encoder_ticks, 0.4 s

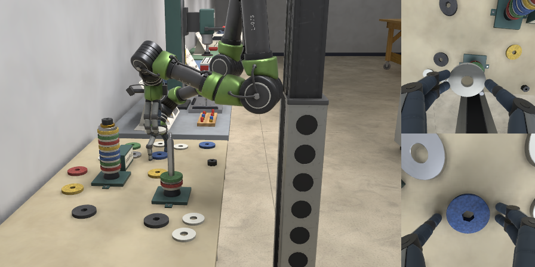R joints 32 3 64 42 -74 74, 422 -350 16, -1 0 -100, -50 -86 1, 95, tips 0 -57 146, 12 56 146, -12 56 147. L joints -15 -15 125 38 -96 113, 346 80 263, 0 1 -100, -2 -100 -1, 61, tips 0 38 145, 12 -40 147, -12 -40 147. Torso joints 836. Base. Camera 82 1358 631, 9 -95 -29, -100 -9 -1
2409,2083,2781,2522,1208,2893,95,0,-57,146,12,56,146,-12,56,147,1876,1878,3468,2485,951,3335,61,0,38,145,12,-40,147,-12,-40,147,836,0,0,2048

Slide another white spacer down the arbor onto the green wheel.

2411,2085,2776,2525,1209,2889,96,0,-56,146,12,56,147,-12,58,146,1772,1836,3500,2472,1000,3382,48,0,32,145,12,-33,147,-12,-34,147,836,0,0,2048
